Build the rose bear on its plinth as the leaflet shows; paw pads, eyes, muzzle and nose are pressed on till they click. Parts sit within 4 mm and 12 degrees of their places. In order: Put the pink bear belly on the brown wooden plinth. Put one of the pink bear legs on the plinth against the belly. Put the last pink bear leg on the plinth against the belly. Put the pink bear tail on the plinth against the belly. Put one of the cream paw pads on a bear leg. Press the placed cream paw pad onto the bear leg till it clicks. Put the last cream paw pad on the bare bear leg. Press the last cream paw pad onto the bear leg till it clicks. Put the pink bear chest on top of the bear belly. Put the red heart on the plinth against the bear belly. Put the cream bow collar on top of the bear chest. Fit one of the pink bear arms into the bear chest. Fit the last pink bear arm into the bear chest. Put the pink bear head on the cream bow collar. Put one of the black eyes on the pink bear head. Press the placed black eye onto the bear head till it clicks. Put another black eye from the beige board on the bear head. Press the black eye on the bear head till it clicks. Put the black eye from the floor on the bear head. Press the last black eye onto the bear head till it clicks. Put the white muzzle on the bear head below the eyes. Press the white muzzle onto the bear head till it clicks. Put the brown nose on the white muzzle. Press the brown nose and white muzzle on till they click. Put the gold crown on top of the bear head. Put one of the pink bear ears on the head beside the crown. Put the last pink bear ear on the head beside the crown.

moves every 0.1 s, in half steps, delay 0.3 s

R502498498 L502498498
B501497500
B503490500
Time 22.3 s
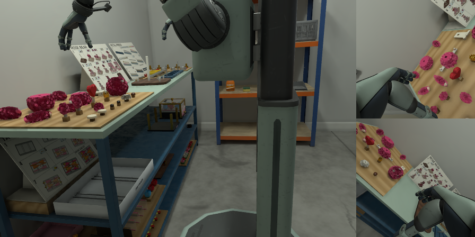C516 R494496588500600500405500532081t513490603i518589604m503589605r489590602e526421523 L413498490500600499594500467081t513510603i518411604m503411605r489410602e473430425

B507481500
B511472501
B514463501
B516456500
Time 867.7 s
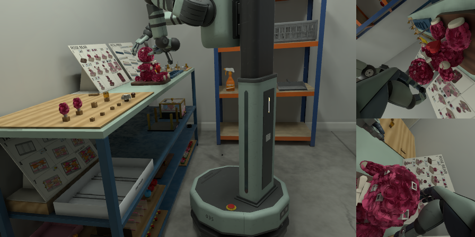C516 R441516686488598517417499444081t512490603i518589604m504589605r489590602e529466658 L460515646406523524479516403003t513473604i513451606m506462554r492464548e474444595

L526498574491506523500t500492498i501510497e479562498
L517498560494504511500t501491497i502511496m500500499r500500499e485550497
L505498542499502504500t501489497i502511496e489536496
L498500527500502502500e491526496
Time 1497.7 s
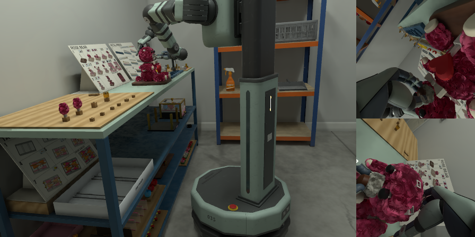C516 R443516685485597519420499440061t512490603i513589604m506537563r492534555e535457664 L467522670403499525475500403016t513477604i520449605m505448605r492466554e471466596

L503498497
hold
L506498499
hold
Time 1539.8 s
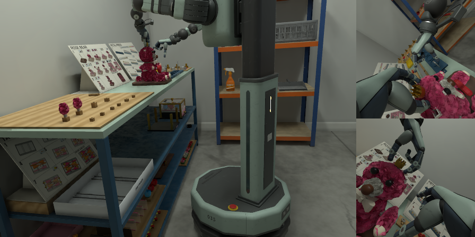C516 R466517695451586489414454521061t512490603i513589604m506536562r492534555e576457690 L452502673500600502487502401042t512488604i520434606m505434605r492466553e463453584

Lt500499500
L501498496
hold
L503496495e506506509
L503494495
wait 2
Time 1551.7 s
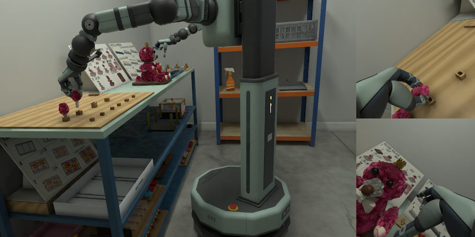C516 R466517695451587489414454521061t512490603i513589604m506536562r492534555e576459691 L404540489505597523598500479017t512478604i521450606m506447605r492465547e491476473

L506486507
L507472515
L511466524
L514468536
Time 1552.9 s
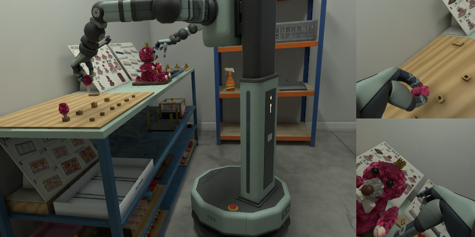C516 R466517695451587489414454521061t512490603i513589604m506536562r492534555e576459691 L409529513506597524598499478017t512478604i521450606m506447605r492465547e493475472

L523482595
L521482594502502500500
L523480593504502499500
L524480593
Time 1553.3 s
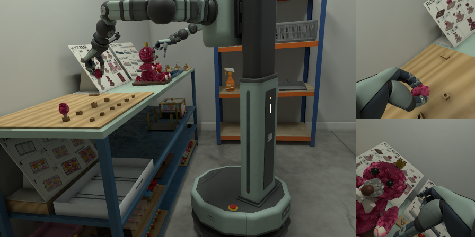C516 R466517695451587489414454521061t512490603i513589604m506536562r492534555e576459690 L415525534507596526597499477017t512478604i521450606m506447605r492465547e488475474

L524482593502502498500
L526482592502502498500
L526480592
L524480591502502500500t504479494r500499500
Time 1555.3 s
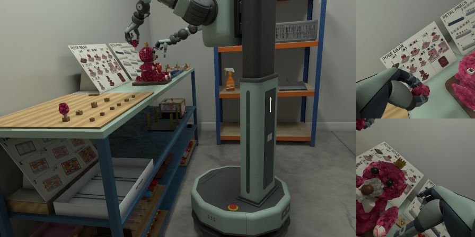C516 R466517695451586489414454521061t512490603i513589604m506536562r492534555e577459691 L441496634510596528599495485016t513478605i521450606m506447605r492464547e460430554

L522498571500498500500
L516504554500498500500
L512506536
L509506523502498500500
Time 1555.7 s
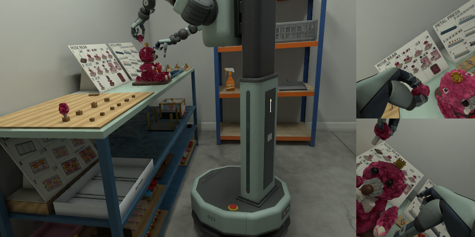C516 R466517695451586489414454521061t512490603i513589604m506536562r492534555e577459691 L447491653510596527599493489016t513478605i521450606m506447605r492464547e471426574

L506508511
L503508503
hold
hold
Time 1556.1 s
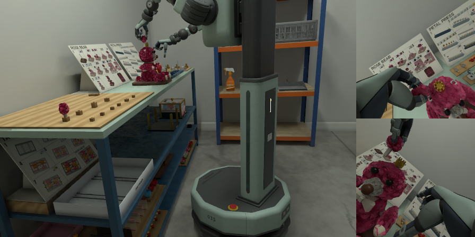C516 R466517696451586489414454521061t512490603i513589604m506536562r492534555e577459691 L449492663510596527599493490016t513477605i521450606m506447605r492464547e477429584

L501500496
hold
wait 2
Lt502479493m499508497
L499500494
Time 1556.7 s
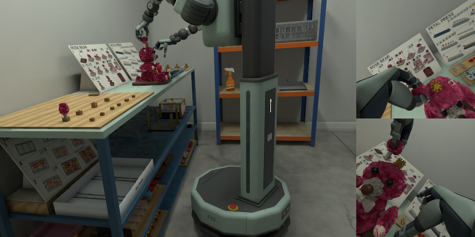C516 R466517696451586489414454521061t512490603i513589604m506536562r492534555e577459691 L450494664509596527599493490016t513477605i521450606m506447605r492464547e477430585

L498500492
hold
hold
L502498498
hold
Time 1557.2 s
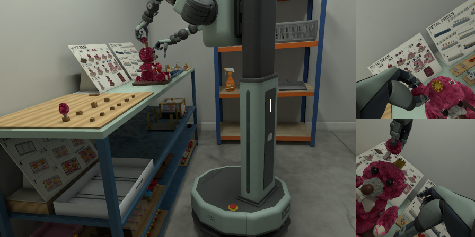C516 R466517696451586489414454521061t512490603i513589604m506536562r492534555e577459691 L450494664509596527599493491016t512477605i521450606m505447605r492464547e476430584

L500502498
L500506498
L500506498
L502506498
L502504498
L499502496
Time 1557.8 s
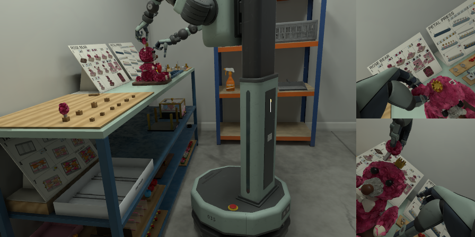C516 R466517695451586489414454521061t512490603i513589604m506536562r492534555e577459691 L449495664509596527599493490016t512477605i521450606m505447605r492464547e476430584

hold
hold
hold
L501500496
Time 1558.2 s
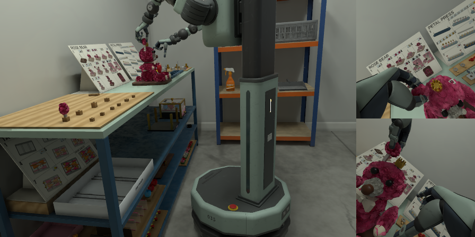C516 R466517695451586489414454521061t512490603i513589604m506536562r492534555e577459691 L449496664509596527599493490016t512477605i521450606m505447605r492464547e476430585

hold
L502502498
L502504498
L502506498
L501506496
L501506496
L501506496
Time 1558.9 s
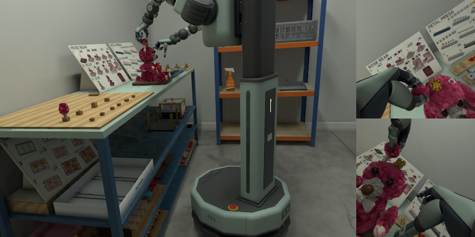C516 R466517695451586489414454521061t512490603i513589604m506536562r492534555e577459691 L449496664509596527599493490016t512477605i521450606m505447605r492464547e476431585

hold
L499500496
hold
hold
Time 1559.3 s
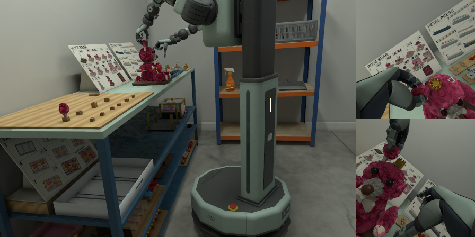C516 R466517695451586489414454521061t512490603i513589604m506536562r492534555e577459691 L450498664509596527599493490016t512477605i521450606m505447605r492464547e475431585

L499502496
L499504496
L499504496
L502504498
L502506498
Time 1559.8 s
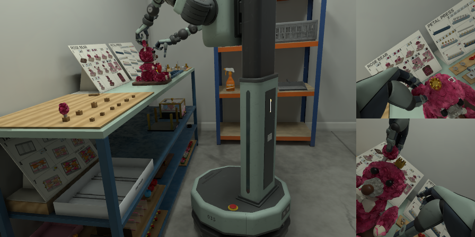C516 R466517695451586489414454521061t512490603i513589604m506536562r492534555e577459691 L449498664509596527599493490016t512477605i521450606m505447605r492464547e475432585

L502506498
hold
L501504496
hold
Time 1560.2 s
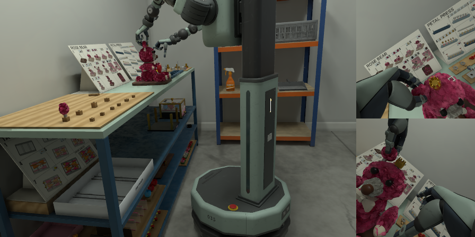C516 R466517695451586489414454521061t512490603i513589604m506536562r492534555e577459691 L449500664509596527599493490016t512477605i521450606m505447605r492464547e475432585

hold
hold
L502502498t501489497i499506498m500504498
L502500498t501500500i500501500m500501500
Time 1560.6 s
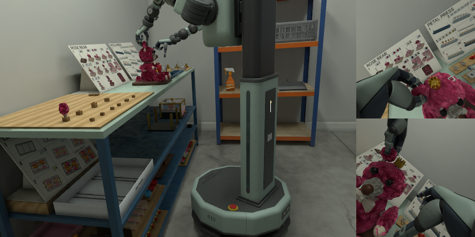C516 R466517695451586489414454521061t512490603i513589604m506536562r492534555e577459691 L449500664509596528599493491017t512477605i521450606m505447605r492464547e475432585

Lt500501500i500499500m500499500
L502500498
L502498498t500500499i500499500m500499500
Li500499500m500498500
Lt500504500i500495500m500495500
Lt500508500i500487499m500492500r500501504
Lt500509500i499486499m500490500r500502505
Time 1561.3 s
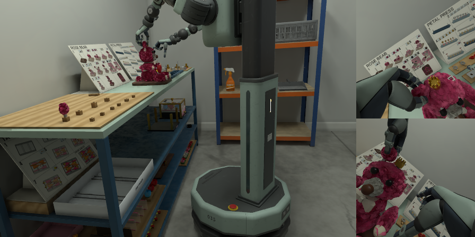C516 R466517695451586489414454521061t512490603i513589604m506536562r492534555e577459691 L449500664509596527599493490021t512480604i521448606m505445605r492464547e475432585

Lt500509500i499488499m500489500r500502506
Lt500505500m500493500r500501504
Lt500502500r500501503
L501496496r500500502
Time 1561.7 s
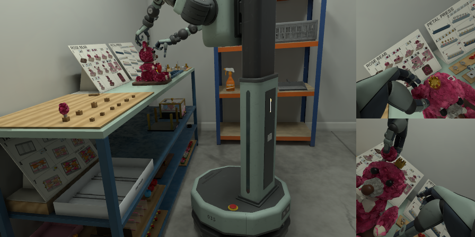C516 R466517695451586489414454521061t512490603i513589604m506536562r492534555e577459691 L449500664509596527599493490038t512487604i521436605m505436605r492465551e475432585

L498486492
L497474486r500500501
L494470475
L489472461
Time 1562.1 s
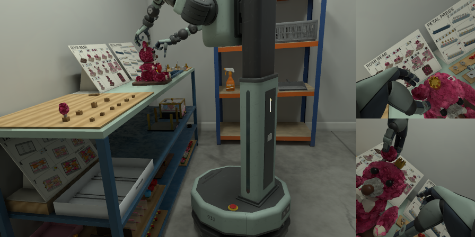C516 R466517696451586489414454521061t512490603i513589604m506536562r492534555e577459691 L449499664509596527599493490046t512490604i520431605m505431605r492466555e475432585

L482478436
L475488415
L474500408500502500500e456496420
L474510408498504500500e458506419
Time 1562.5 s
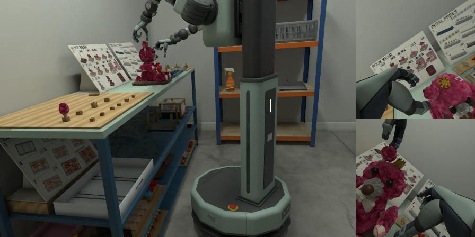C516 R466517696451586489414454521061t512490603i513589604m506536562r492534555e577459691 L448494658509596527599493490046t512490604i520431605m505431605r492466555e474428580

L472520408498506502500
L472526408498508502500
L474528411498508500500
L475528413498506500500
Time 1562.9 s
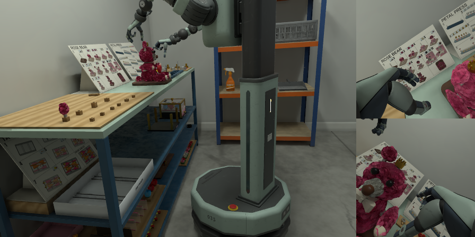C516 R466517695451586489414454521061t512490603i513589604m506536562r492534555e577459691 L442494638509596527599494488046t512490604i520431605m505431605r492466555e465426562

L475530413500506502500
L476532411500508502500
L476532409498508502500
L476530409498506502500e494558405
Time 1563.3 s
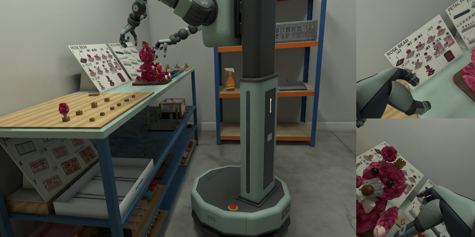C516 R466517695451586489414454521061t512490603i513589604m506536562r492534555e577459691 L436501618510596526598495483046t512490604i520431605m505431605r492466555e459430542

L474528409498506502500
L472526410498506502500
L474524409
L478522409
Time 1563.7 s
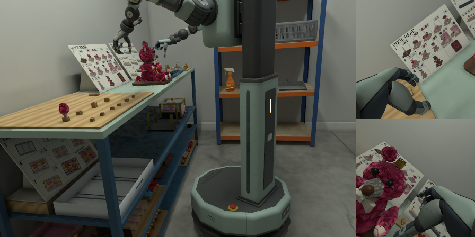C516 R466517695451586489414454521061t512490603i513589604m506536562r492534555e577459691 L430508598509596525597496477046t512490604i520431605m505431605r492466555e456441519

L477520407
L477518407
L480516408498500502500e543596452
L481516406e548576459
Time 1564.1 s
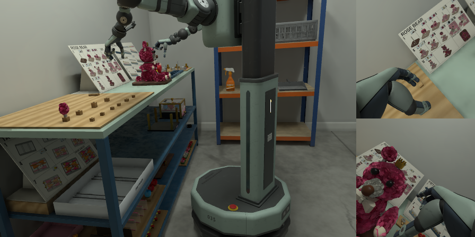C516 R466517695451586489414454521061t512490603i513589604m506536562r492534555e577459691 L424514578509597525597497475046t512490604i520431605m505431605r492466555e461458498

L481516404498498500500e551550462
L479514404e550530465
L479512406498498502500e548516467
L481514406e548504469
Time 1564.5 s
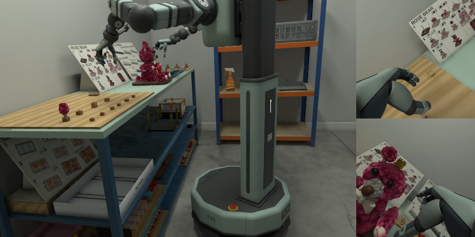C516 R466517695451587489414454521061t512490603i513589604m506536562r492534555e576459691 L419518557508597524597498476046t512490604i520431605m505431605r492466555e472480486

L481510406e545494472
L481512404498498502500e536496478
L479512406
L480512408
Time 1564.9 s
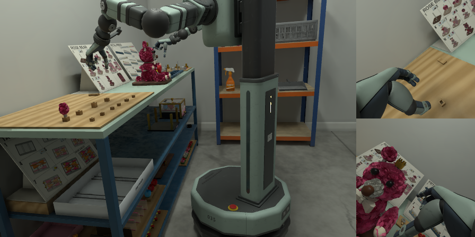C516 R466516695451586489414454521061t512490603i513589604m506536562r492534555e576459691 L415521535507597524597498477046t512490604i520431605m505431605r492466555e483485479

L479514406
L479516404498498502500
L480516408
L481516412
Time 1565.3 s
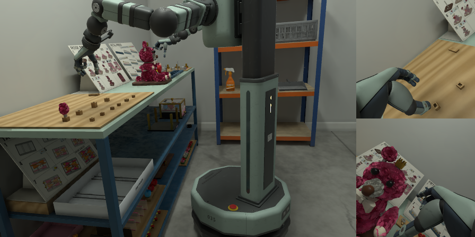C516 R466517695451587489414454521061t512490603i513589604m506536562r492534555e576459690 L410524514507597524597499477046t512490604i520431605m505431605r492466555e490485475

L480514410500498502500
L480514408
L480518410498498500500
L480524416
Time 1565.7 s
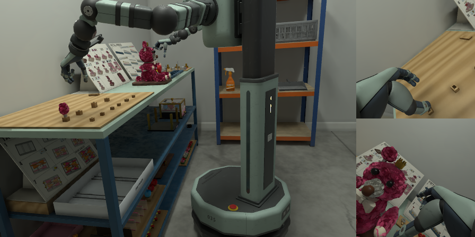C516 R466517695451586489414454521061t512490603i513589604m506536562r492534555e576459690 L405528493505597524598500478046t512490604i520431605m505431605r492466555e490483474

L485528430
L491526442
L495520458
L498516474
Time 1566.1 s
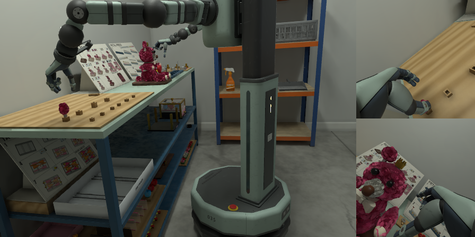C516 R466517695451586489414454521061t512490603i513589604m506536562r492534555e576459690 L400533474505597524598500479046t512490604i520431605m505431605r492466555e482477478

L501512487
L503508497
L504504499
hold
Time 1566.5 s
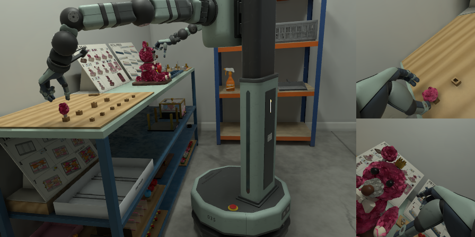C516 R466517695451587489414454521061t512490603i513589604m506536562r492534555e577459691 L399538466505597523598500479046t512490604i520431605m505431605r492466555e472475485

L502498502
hold
hold
hold
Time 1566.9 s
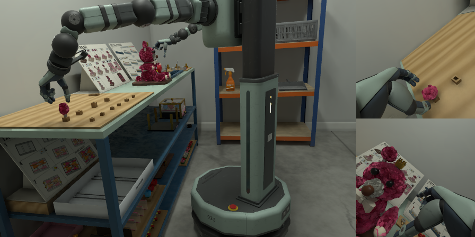C516 R466517695451586489414454521061t512490603i513589604m506536562r492534555e577459691 L399540466505597523598500479046t512490604i520431605m505431605r492466555e472475485

L504496501
L505494503
hold
hold
L505502505
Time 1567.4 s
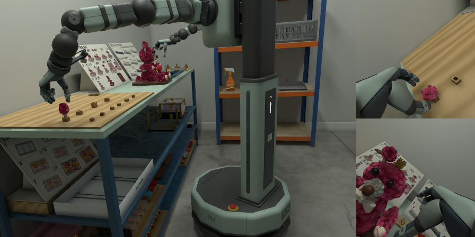C516 R466517695451587489414454521061t512490603i513589604m506536562r492534555e577459691 L399539466505597523598500479046t512490604i520431605m505431605r492466555e472475485

L506508507
L507510505500500502500
L505512505
L505514505
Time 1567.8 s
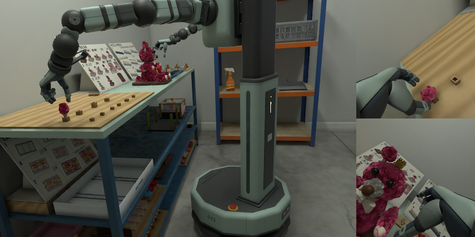C516 R466517695451587489414454521061t512490603i513589604m506536562r492534555e577459691 L399540467505597523598500479046t512490604i520431605m505431605r492466555e473476484

L506516507
L505514505
L503512503
L503508503
